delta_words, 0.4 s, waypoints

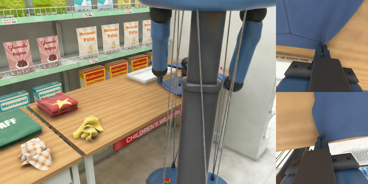R 305 632 1397, 0 100 0, 72 0 69, 5. L 162 631 1664, 0 100 0, -73 0 -69, 8. Base. Camera 1454, -1 40 92, 100 1 0

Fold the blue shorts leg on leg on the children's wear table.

R right 3 up 9 away 2 tipaway 0 open 2 L right 1 up 3 away 2 ccw 1 close 1 B500500499
